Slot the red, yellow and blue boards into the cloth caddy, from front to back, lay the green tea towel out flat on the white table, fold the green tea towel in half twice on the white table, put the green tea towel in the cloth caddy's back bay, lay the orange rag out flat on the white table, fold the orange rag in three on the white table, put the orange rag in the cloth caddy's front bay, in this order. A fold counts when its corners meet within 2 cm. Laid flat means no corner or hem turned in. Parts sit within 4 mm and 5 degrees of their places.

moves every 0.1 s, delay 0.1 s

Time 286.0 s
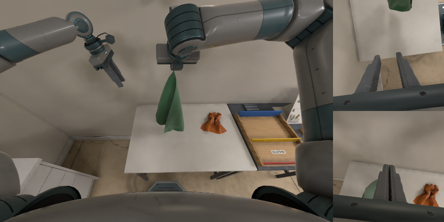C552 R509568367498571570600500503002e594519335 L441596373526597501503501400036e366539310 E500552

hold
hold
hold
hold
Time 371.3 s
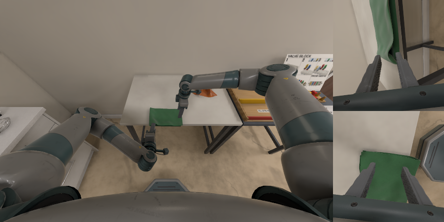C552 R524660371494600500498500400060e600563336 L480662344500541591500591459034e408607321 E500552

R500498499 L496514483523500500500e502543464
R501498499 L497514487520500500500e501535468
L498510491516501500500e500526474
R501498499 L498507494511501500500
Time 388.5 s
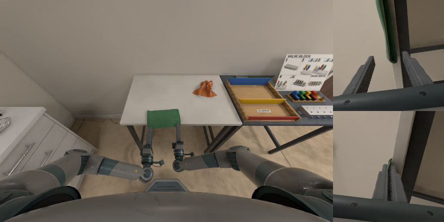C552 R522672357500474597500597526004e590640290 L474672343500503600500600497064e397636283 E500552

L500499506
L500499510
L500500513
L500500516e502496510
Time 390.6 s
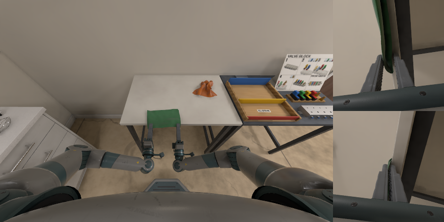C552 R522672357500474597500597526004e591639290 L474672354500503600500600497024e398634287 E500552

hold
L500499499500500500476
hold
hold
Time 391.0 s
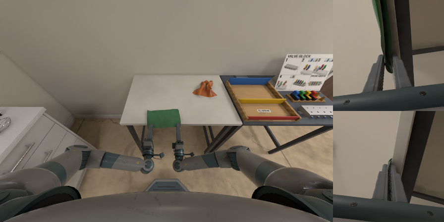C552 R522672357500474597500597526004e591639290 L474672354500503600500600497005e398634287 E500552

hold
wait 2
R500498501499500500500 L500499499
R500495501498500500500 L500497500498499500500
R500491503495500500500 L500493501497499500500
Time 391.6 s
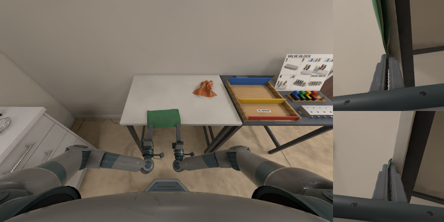C552 R522672357500475597500597525004e591639290 L474672354500503600500600497004e398634287 E500552

R501486504492500500500 L500489503496500500500
R501480505489500500500 L500484504495500499500e493489510
R502475507486500500500 L500479506494500500500
R501469509484499500500 L500474509493500500500
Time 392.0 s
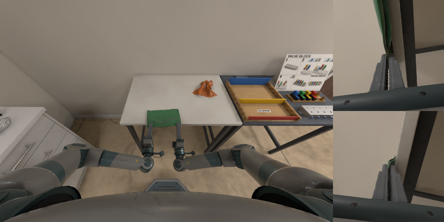C552 R522669357500486599500599514004e595637291 L474669355499508600500600492004e396632288 E500552

R500469508481499500500e524477517 L500471511492500500500
R500469508480499500500 L500471512490500500500
R499470509479500501500 L500472512487500500500
R500471511479500500500 L500471513485500500500
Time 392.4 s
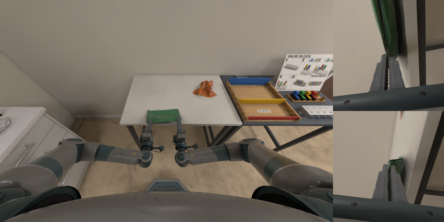C552 R522659361499506600500600494004e603631295 L474661358499518598500598482004e393627292 E500552

R500470512478500500500 L500469514484500500500e493475524
R500468513478500500500 L501468515483500500500
R499467513478500500500e505471529 L501467516483500500500
R499467513479500500500 L501466516483500500500
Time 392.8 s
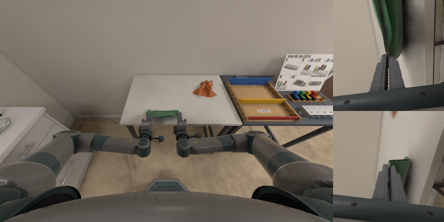C552 R522650365500530596500596470004e607623302 L473652363499535594500594465004e390620299 E500552

R498467513479500500500 L500464517483500500500
R498466513480500500500 L500464516483500500500
R498464512481499500500e497466530 L500464515482500500500
R499463512481499500500 L500465513482500500500
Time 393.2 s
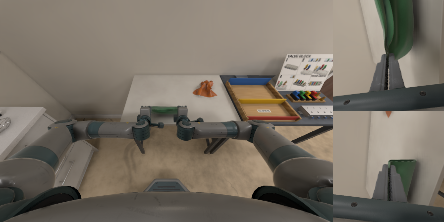C552 R522640370500550586500586450004e606614311 L473641369499552586500586448004e390611307 E500552

R500463511482500500500 L501464512482500500500
R500463511482500500500 L501464511483500500500e505464527
R499463512483500500500 L501465511483500500500
R498464512483500500500 L501466512483500500500
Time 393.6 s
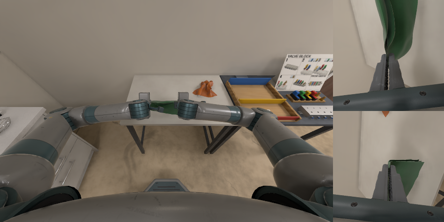C552 R522629374500566575501575434004e605604319 L473630373499567574501574433004e391600316 E500552

R498466511484500500500 L501468512484500500500
R498471508486500500500 L500471511486500499500
R499476506489500500500e495471516 L500476509489500499500
R500483504492500500500e500472513 L500482506492500499500
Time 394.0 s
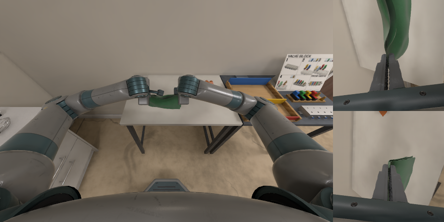C552 R521619377500578563501563422004e601594326 L473620377499579562501562421004e393590322 E500552

R501487503495500501500 L500487503495500500500
Re503484505 L500492501497500500500
R501496500498500500500
R501498500
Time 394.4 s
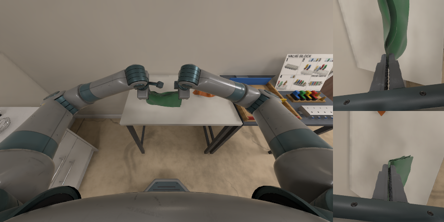C552 R521615379499581558501558419004e601587330 L473616379500582557501557418004e394586325 E500552

L500499499
hold
hold
hold
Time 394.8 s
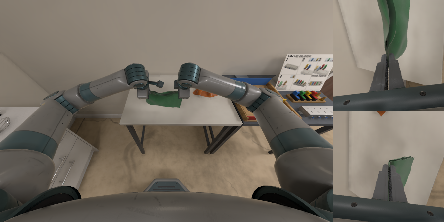C552 R521615379500582557501557418004e602585330 L473616379500582557501557418004e394586325 E500552

hold
hold
hold
hold
hold
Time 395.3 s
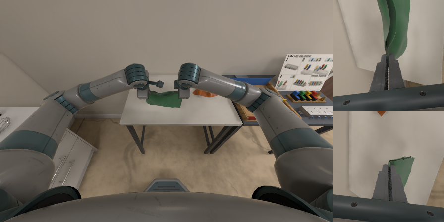C552 R521615379500582557501557418004e602585330 L473616379500582557501557418004e394586325 E500552

hold
hold
hold
B501497500
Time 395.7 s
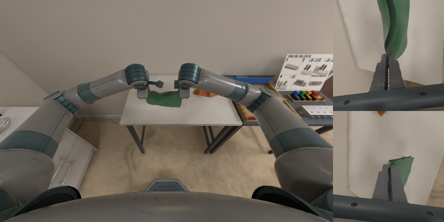C552 R521615379500582558501557418004e602585330 L473616379500582557501557418004e394586325 E500552

B502492500
B503485500
B504479499
B505473499
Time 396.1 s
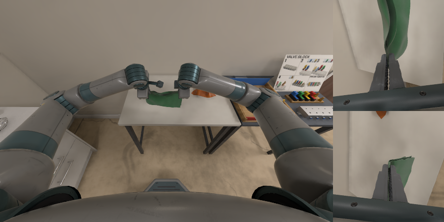C552 R522615379500582558501558418004e602585330 L474616379500582557501557418004e394586325 E500552

B507468499
B508463500
B509458500
B510453499
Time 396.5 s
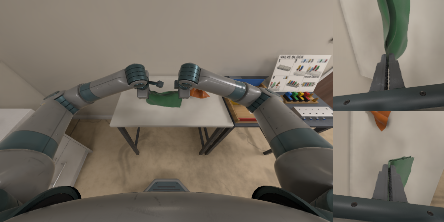C552 R522615379500582557501557418004e600585330 L474616379500582557501557418004e392586325 E500552

B511449499
B512444499
B512440499
B513438499
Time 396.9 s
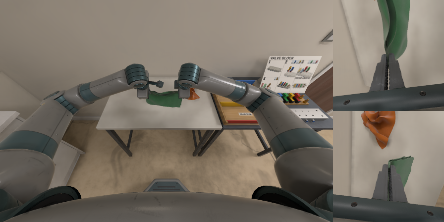C552 R522615379500582558501558418004e599585330 L474616379500582557501557418004e391586324 E500552

B514435498
B514433498
B514431499
B515430499
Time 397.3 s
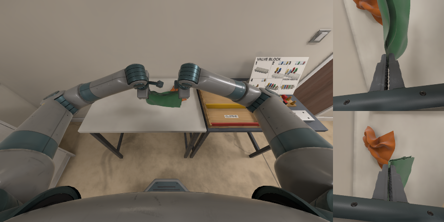C552 R521615379500582557501557418004e598585329 L473616379500582557501557418004e391586324 E500552

B515429499
B515428498
B515428498
B515430499
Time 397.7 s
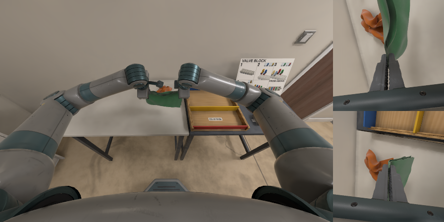C552 R521615379500582557501557418004e598585329 L473616379500582557501557418004e390586324 E500552

B514431499
B514433498
B514435499
B513438499
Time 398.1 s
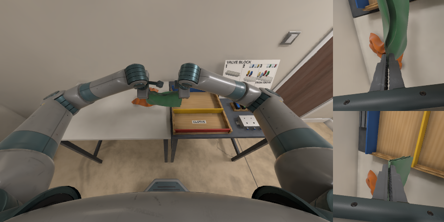C552 R521615379500582558501558418004e598585329 L473616379500582557501557418004e390586324 E500552

B512441499
B512445499
B511449499
B510454499
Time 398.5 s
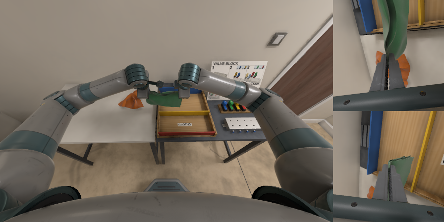C552 R521615379500582558501558418004e598585330 L473616379500582557501557418004e391586324 E500552

B509459499
B508464499
B506469499
B505474500
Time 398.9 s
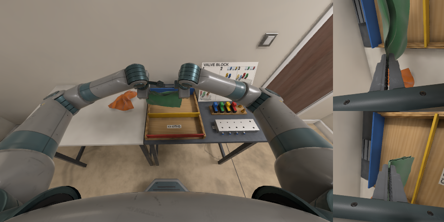C552 R521615379500582557501557418004e599585330 L473616379500582557501557418004e392586324 E500552

B504480500
B503486500
B502492500
hold
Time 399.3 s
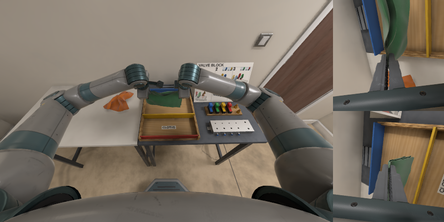C552 R521615379499582557501557418004e600585330 L473616379499582557501557418004e393586325 E500552

hold
hold
hold
hold
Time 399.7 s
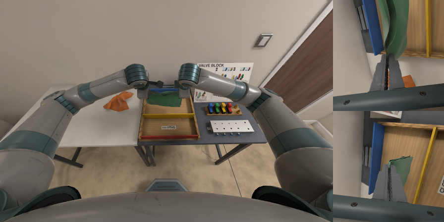C552 R521615379500582558501558418004e602585330 L473616379500582557501557418004e395586325 E500552

hold
hold
hold
hold
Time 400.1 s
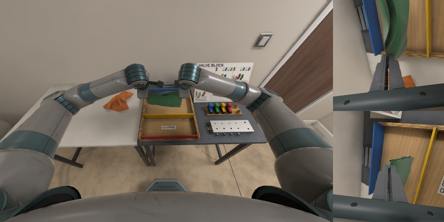C552 R521615379500582557501557418004e602585330 L473616379500582557501557418004e394586325 E500552

hold
hold
hold
hold
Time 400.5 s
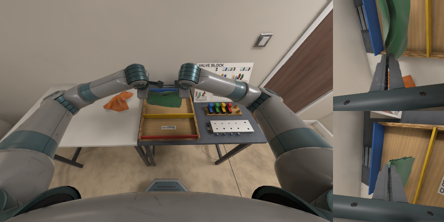C552 R521615379500582557501557418004e602585330 L473616379500582557501557418004e394586325 E500552

hold
hold
hold
R500499500 L501499500
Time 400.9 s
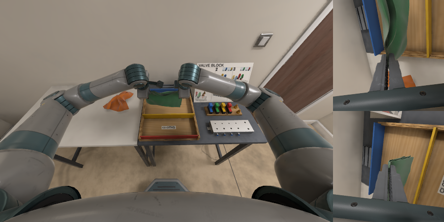C552 R521615379500582557501557418004e602585330 L473616379500582557501557418004e394586325 E500552

R501500502 L501499502
R502501506 L502500505
R503502510 L503501509
R505504515499500500500 L504502513499500500500
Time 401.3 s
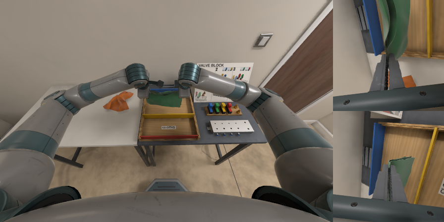C552 R522615380500582557501557418004e602585330 L474617380500582557501557418004e395586325 E500552

R506505519 L505504517
R508506522499499500500 L506506521499499500500
R508507525499499501500 L507507524499499500500
R509508528498499501500 L508506527499499500500
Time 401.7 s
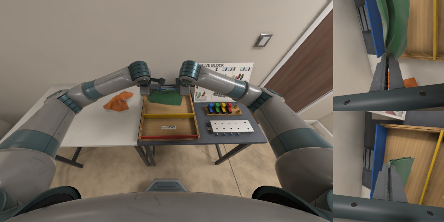C552 R524617387500583556502556417004e603585330 L475618386499583556501556417004e397585326 E500552

R510507530 L508505529
R511506531 L508506530499500500500
R511506531499500500500 L508507530499500500500
R511508530498499500500 L508508529498500500500
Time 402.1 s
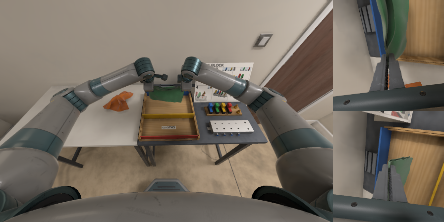C552 R526620396499584555502555416004e604584329 L478621395499584554502554416004e401585329 E500552

R510511529 L508510527498499500500
R508515527498499500500 L507514525
R506519524498500500500 L505518522498499500500
R504521519498500500500 L503521518
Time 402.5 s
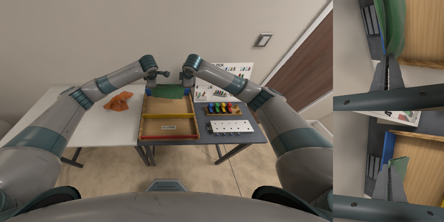C552 R529624406498585552502553415004e603584330 L480625404498585552502552415004e407585331 E500552

R502521514 L501522514498500500500
R501518509499500500500 L500519510
R500515506499500500500 L499515507
R501511503 L499510504499500500500
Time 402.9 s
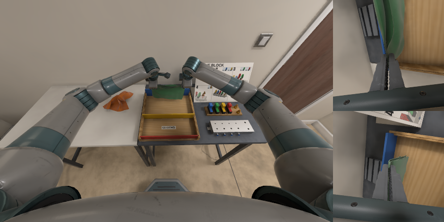C552 R530631411498586551502551414004e601586330 L481631409498586551503551414004e410587331 E500552

R501507502 L499506503
L499503501
hold
hold
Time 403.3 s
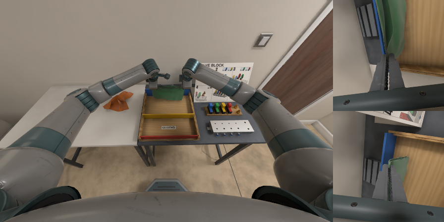C552 R530634412498586550502551414004e601587329 L480634410499587550502550413004e411588331 E500552

L499499499
hold
hold
hold
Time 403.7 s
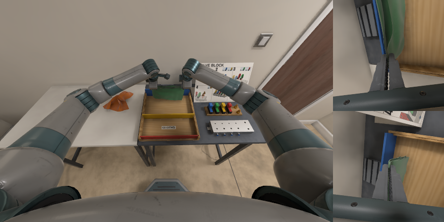C552 R530634412498586551502551414004e601587329 L480634410499587550503550413004e411588331 E500552

hold
hold
hold
hold
hold
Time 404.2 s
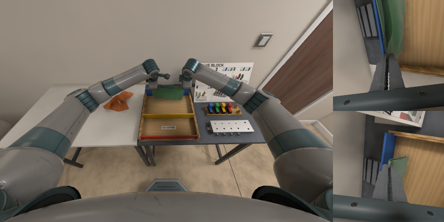C552 R530634412498586551502551414004e601587329 L480634410499587550503550413004e411588331 E500552

hold
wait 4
R499499500 L499499500
R499499501 L499500501
R499499504 L499500503
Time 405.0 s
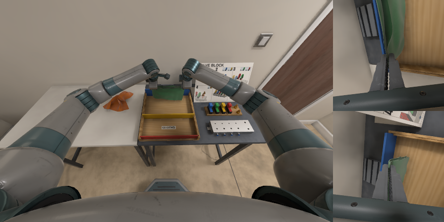C552 R530634412498586551502551414004e601587329 L480634411499587550503550413004e411588331 E500552

R499499508 L499501504
R500500512499500499500 L499502507
R499501515 L498503509
R498502518 L498505511
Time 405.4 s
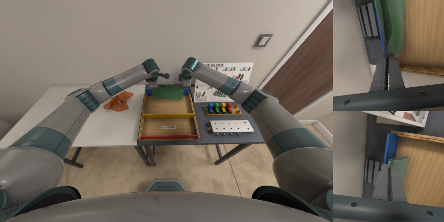C552 R530634415498587550503550413004e599587330 L480635412498587550503550413004e411588331 E500552

R497505518 L498506511
R497509512 L498510505
R498513502 L499514498
R499513491 L500514489
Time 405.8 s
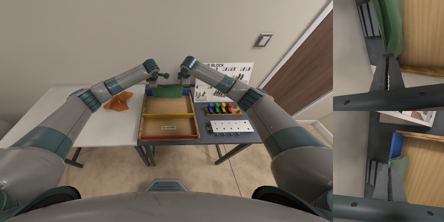C552 R529636420499587549503549413004e595586332 L480637415498587550503550413004e413588331 E500552

R500511481 L501511483
R501509475 L500508480
R501508473 L500507480
R500508473 L499508480
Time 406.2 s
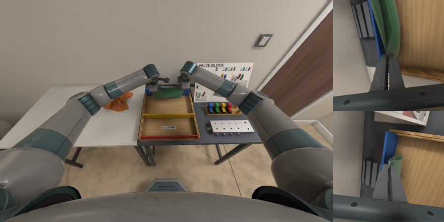C552 R529640415499586550503550414004e597589330 L480641411498586550503550414004e411591330 E500552

R500509473 L499509479
R500511475 L500511479499500500500
R500514476 L501513480
R501517477 L501513481
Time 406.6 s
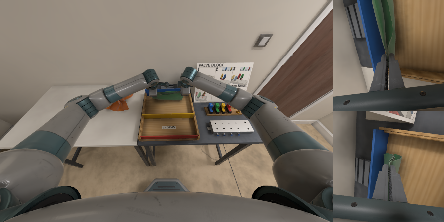C552 R529643407499587550503550413004e600593327 L480645405498587550503550413004e409594327 E500552

R501517478499501500500e506509493 L501513481
R501518478 L501514480
R501518478 L500516480
R500518479 L500516480e495509493
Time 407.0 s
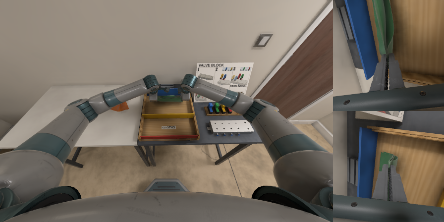C552 R529649401499587550502550413004e603596324 L480649399498587550503550413004e407598325 E500552

R501518480 L500518481
R501519481 L500518481
R501519482 L501519483
R501520483 L501519483
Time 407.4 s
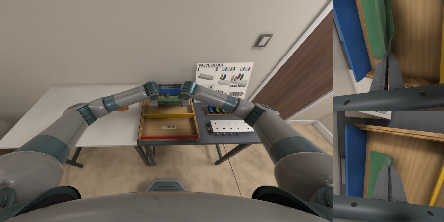C552 R530655395499587549502549413004e605600321 L480655394498587550503550413004e405601323 E500552

R501520483 L500521483
R500519485 L499520485
R499518486 L499518487
R499515489 L499515489
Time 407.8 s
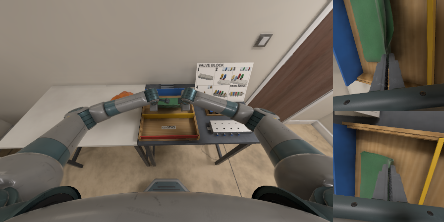C552 R530662390499587549502549413004e606604318 L480662389498587550503550413004e405605320 E500552

R499512491 L499512491
R500509493 L500509493
R500506495 L500506495
R500504496
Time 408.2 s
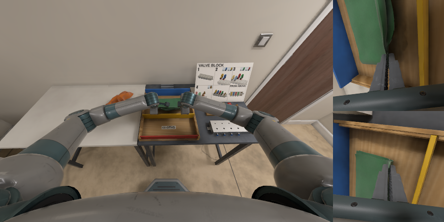C552 R530665388499587550502550413004e607606317 L480665387498586551502551414004e404608318 E500552

hold
L500504498
hold
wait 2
R500501498499500500526 L500503497498500499525
